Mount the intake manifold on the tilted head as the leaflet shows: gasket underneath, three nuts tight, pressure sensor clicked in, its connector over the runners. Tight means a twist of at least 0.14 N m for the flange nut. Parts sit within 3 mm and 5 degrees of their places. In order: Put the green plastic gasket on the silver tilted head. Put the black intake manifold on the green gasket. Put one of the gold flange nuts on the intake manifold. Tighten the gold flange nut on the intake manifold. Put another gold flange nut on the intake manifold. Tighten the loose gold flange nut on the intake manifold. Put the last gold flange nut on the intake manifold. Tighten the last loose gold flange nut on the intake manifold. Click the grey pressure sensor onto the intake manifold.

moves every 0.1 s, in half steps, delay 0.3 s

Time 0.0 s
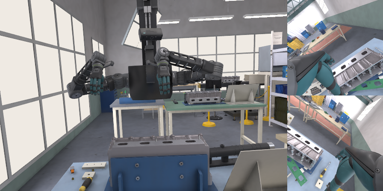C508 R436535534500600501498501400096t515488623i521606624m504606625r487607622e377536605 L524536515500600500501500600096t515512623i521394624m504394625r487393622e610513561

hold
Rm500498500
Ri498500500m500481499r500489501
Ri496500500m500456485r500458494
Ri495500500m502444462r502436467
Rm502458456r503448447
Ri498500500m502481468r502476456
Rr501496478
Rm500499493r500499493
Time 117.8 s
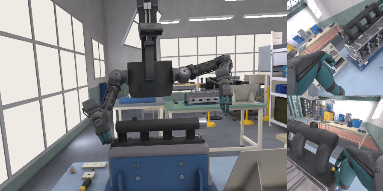C508 R462590473540591504518497402005t510533605i518562607m506544574r490540566e431581577 L611566526500600500518500598080t515501624i523405625m506405626r490460566e654498630

R469504497t503496502
R469504497i500499500
R481504485t499498501
R498502470t498498501
R514502478t497499501i500499501
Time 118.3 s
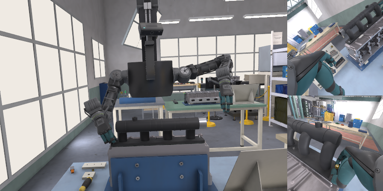C508 R462591476541591505519496402006t521533606i518564608m506544574r490540566e429583580 L612566526500600500518500598080t515501624i523405625m506405626r490460566e654498630

R522502495t496500500i500499500
R528506504
R531506503t499502500
R524508518t501502500
R511510531
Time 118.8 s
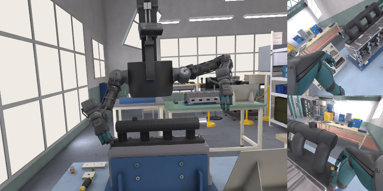C508 R461590473541591505519497402008t518530607i518562608m506544574r490540566e430580577 L611566526500600500518500598080t515501624i523405625m506405626r490460566e654498630

R491508525t501501500
R476506508
R471504498
R467504496t499498501i500499500
R476504482
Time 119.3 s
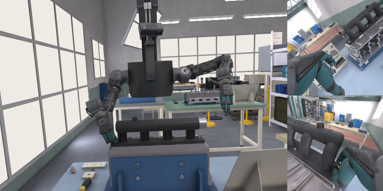C508 R465591477541591504519496402003t518534605i518562608m506544574r490540566e430583580 L612566526500600500518500598080t515501624i523405625m506405626r490460566e654498630

R495504471t498498500
R516502479t499499500
R524502496
R527502506
R533504507t503499502
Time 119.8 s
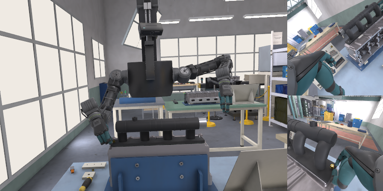C508 R460591473541591505519497402005t518532606i518561607m506544574r490540566e429581577 L611566526500600500518500598080t515501624i523405625m506405626r490460566e654498630

R529504521t505498503
R520506536
R508508529t508497504
R481506507t505497503
R471506498
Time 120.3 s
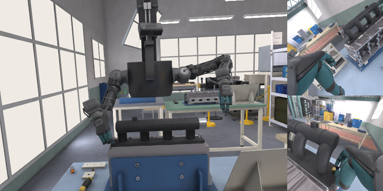C508 R462590473540591504518497402004t511533604i518562608m506544574r490540566e430581578 L611566526500600500518500598080t515501624i523405625m506405626r490460566e654498630

R469506497t501497502
R481506485t499498501
R497504472t498499501
R514504478t497499501
R522504495t496500500
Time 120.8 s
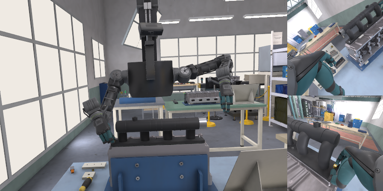C508 R461591476541591504519496402007t522531607i518563608m506544574r490540566e428582580 L612566526500600500518500598080t515501624i523405625m506405626r490460566e654498630

R528506504t496502499
R532506506t498502499
R521508518t499502500
R508510531t501503500
R489508524
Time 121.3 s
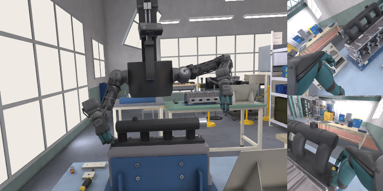C508 R462590473541591505519497402008t517529607i518562608m506544574r490540566e430580577 L611566526500600500518500598080t515501624i523405625m506405626r490460566e654498630

R476506508t500499501
R472506499
R467506496t499497501
R475504484t498497501
R494504472t498497501
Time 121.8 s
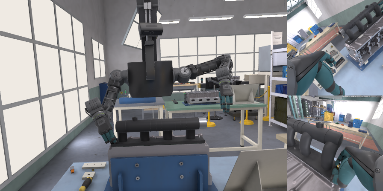C508 R464591477541591505519496402004t519535605i518562608m506544574r490540566e429583580 L612566526500600500518500598080t515501624i523405625m506405626r490460566e654498630

R517502477
R525502495
R527504506
R532504509t503499502
R528506523t506498502e511516516
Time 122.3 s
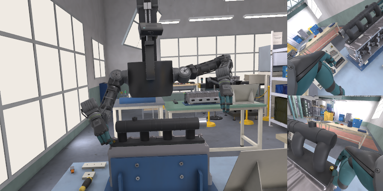C508 R461591472541591505519497402006t516532605i518562608m506544574r490540566e429580577 L611566526500600500518500598080t515501624i523405625m506405626r490460566e654498630

R520508536t507498503e506522528
R506508528t508498503
R481506507t505498503
R471504498t503497503
R469506497
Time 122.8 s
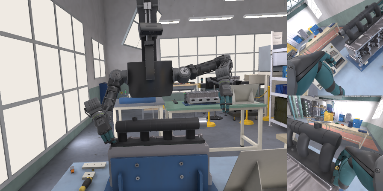C508 R465591476541591505519496402005t517532605i518562608m506544574r490540566e431583579 L611566526500600500518500598080t515501624i523405625m506405626r490460566e654498630

R479506484t499499501
R495504471t497499500
R512502477
R522504495t496500500
R528506504t497502499
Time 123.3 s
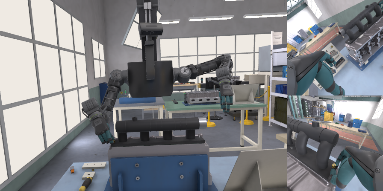C508 R460591475541591505519496402007t523531607i518562608m506544574r490540566e429582579 L612566526500600500518500598080t515501624i523405625m506405626r490460566e654498630

R533506504t498502500
R526508519t500502500
R513510532t502502500
R495508523
R477506507
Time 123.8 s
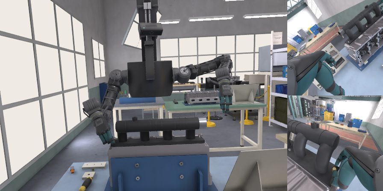C508 R463590473540591505519497402007t515530606i518562608m506544574r490540566e431581577 L611566526500600500518500598080t515501624i523405625m506405626r490460566e654498630

R471504498t500498502
R469506500t500498501
R477506495t500498501
R491504487t499498501
R500504488
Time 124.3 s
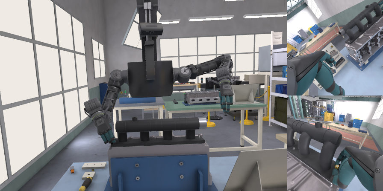C508 R463591476541591504519496402005t518533605i518563608m506544574r490540566e430583580 L612566526500600500518500598080t515501624i523405625m506405626r490460566e654498630

hold
Ri499501501
Rt500500501
hold
hold
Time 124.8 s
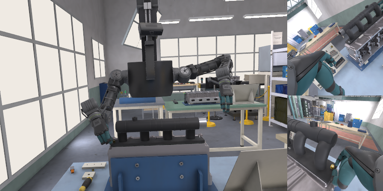C508 R460591474541591505519496402006t518532606i518561607m506544574r490540566e429581578 L611566526500600500518500598080t515501624i523405625m506405626r490460566e654498630

R501502491i499501501
R505502484
R514502490i499502501
R522504502
R530504505t501500501i500500499
R535504505
R530506519t505499502
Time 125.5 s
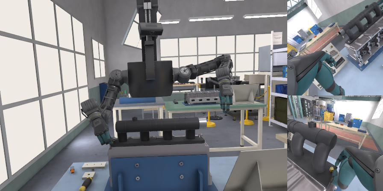C508 R460591472541591505519497402006t516532606i518563608m506544574r490540566e430580577 L611566526500600500518500598080t515501624i523405625m506405626r490460566e654498630

R521508535t508499502
R500512526t507500502
R477506507t503498502
R469504497t500497502
R470504495i500499500
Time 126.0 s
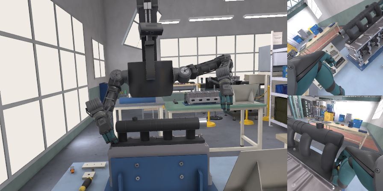C508 R465591477541591504519496402005t519533606i518562608m506544574r490540566e431583579 L612566526500600500518500598080t515501624i523405625m506405626r490460566e654498630

R479504484t497498501i500498500
R497504472t496498501i500498500
R514504478
R522504495t496499501
R528506504t497501500
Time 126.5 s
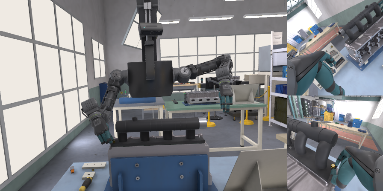C508 R460591474541591505519497402006t521532607i518562608m506544574r490540566e429582579 L611566526500600500518500598080t515501624i523405625m506405626r490460566e654498630

R533508504
R524510518
R515510533t504501501
R496510526t503501501
R477508509t502499502
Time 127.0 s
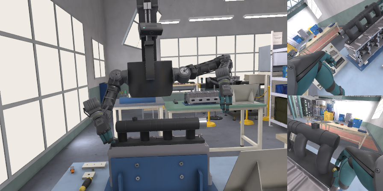C508 R463590473540591505519497402007t513530606i518562608m506544574r490540566e430581577 L611566526500600500518500598080t515501624i523405625m506405626r490460566e654498630

R471506498
R467506496t500497501
R475506484t499497501
R491504470t498497501
R514502478t497498501
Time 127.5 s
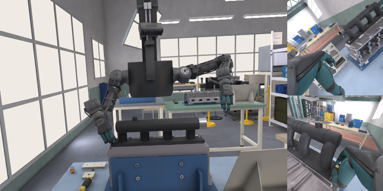C508 R463591476541591505519496402005t519533606i518563608m506544574r490540566e429583580 L612566526500600500518500598080t515501624i523405625m506405626r490460566e654498630

R525502495
R530504505
R533506507
R528506520t505499501
R519508533
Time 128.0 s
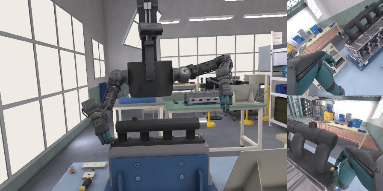C508 R461591472540591505519497402006t514531605i518562608m506544574r490540566e430580577 L611566526500600500518500598080t515501624i523405625m506405626r490460566e654498630

R498510525t506499501
R477506507t502499501
R468504498i500501500
R467504496t500499501
R474504481t499499502
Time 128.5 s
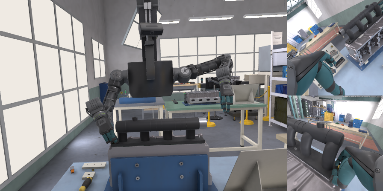C508 R464591477541591505519496402005t519532605i518562608m506544574r490540566e430583580 L612566526500600500518500598080t515501624i523405625m506405626r490460566e654498630

R484504469t498500501
R507502478t497502500i500497499m500500499r500500499
R524502496t498505498i500496498m501500497r500500497
R530504505t500500501i500500501m500500501r500500501
R533504504i500501501m500500502
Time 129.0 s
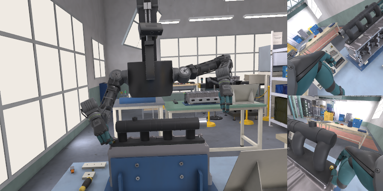C508 R460591472541591505519497402007t519532606i518563607m506544574r490540566e429580578 L611566526500600500518500598080t515501624i523405625m506405626r490460566e654498630

R529504518t505499502m500500502r500500502
R521506535t507499503m500500501
R503510525t508499502
R477506507
R468504498t501497502
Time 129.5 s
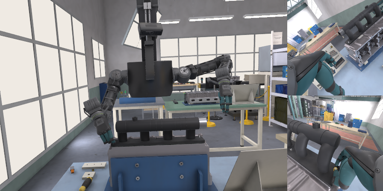C508 R464591475541591505519496402005t516533605i518562608m506543574r490540566e430581578 L611566526500600500518500598080t515501624i523405625m506405626r490460566e654498630

R470504495t499497502
R476504482t498498502i499499500
R483504468t497498501
R505504477t496498501i499499500
R524504496t495499500
